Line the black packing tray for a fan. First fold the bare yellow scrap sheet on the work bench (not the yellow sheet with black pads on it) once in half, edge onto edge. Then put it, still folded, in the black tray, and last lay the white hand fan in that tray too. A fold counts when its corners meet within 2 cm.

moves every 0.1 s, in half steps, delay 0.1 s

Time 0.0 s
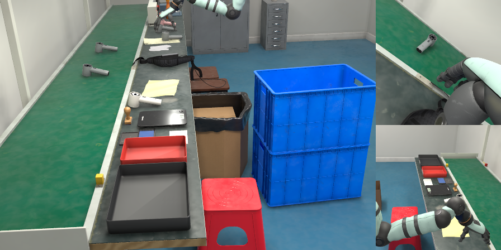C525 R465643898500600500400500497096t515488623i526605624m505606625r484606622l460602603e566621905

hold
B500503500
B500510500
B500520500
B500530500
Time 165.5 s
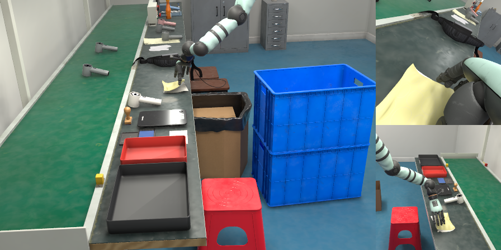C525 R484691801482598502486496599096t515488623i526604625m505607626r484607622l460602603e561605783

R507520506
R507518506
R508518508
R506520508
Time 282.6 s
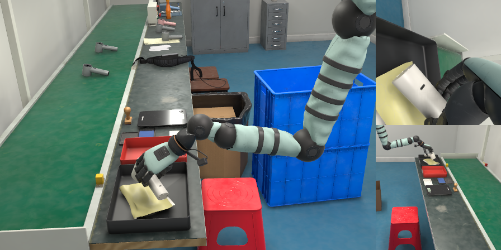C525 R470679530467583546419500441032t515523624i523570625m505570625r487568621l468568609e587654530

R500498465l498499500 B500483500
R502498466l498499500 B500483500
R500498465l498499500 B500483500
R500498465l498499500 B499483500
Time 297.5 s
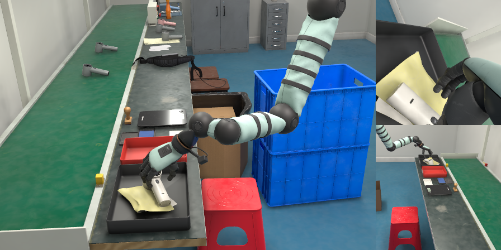C525 R476682533483592535408498460052t515513624i524580625m505581626r486580621l465580609e575646561

R507462452466500496500
R510468459472500497500
R507476469478500499500
R504488482
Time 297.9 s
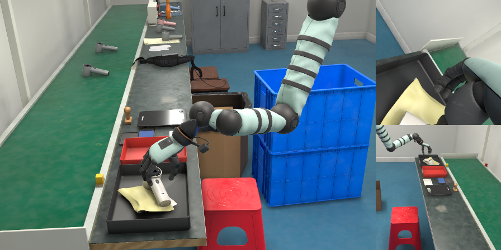C525 R477674523485598514408491462052t515513624i524580625m505581626r486580621l465580609e575646562

R501496496496500499500
hold
hold
R493520496497506497500t500499500i500502500m500501500r500502500l500502500
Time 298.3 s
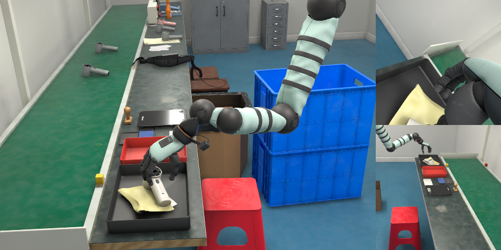C525 R478673521485598510408490462052t515513624i524580625m505581626r486580621l465580609e576647563

R484538490493510494500t500495500i500505500m500505500r499506500
R480546487491512494500t500492500i501508500m500508500r499509500l498508500
R480548487489512495500t500490500i501510500m500510500r499510500l498510499
R483544486491512496500t500492500i501508500m500508500r499507500
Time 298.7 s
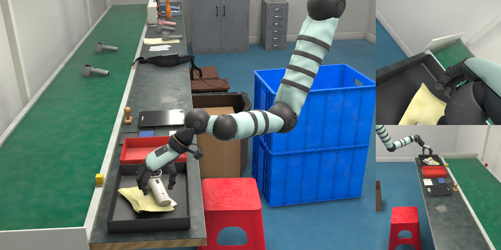C525 R474682519490599506405492470065t515507624i524587625m505587626r486588621l463588609e574646563

R486538489493510496500l499503499
R490520491495506497500
hold
R500500500
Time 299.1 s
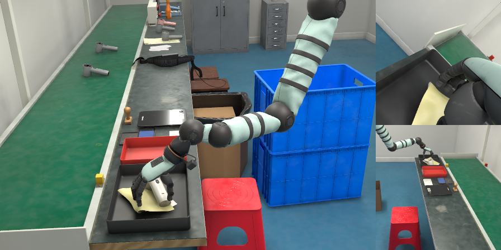C525 R472688517493600502403494476077t515501624i525593625m505593626r485593621l462592608e572645563

hold
hold
hold
R498514501499498498500
R497528503499496496500
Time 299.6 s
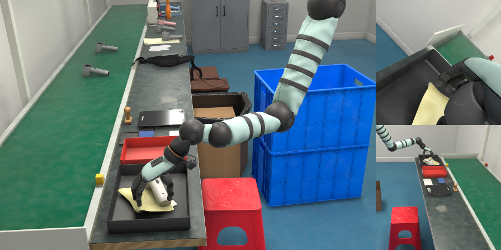C525 R472688517493600502403494476078t515501624i525593625m505593626r485593621l462592608e572645563

R497530503499498494500
R498526500499498496500
R498520500499498498500
R500520502
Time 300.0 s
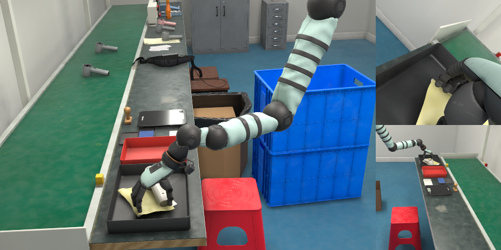C525 R471694517497600501404497474078t515501624i525593625m505593626r485593621l462592608e571645564

R500518500
R498514500
R500510500
hold
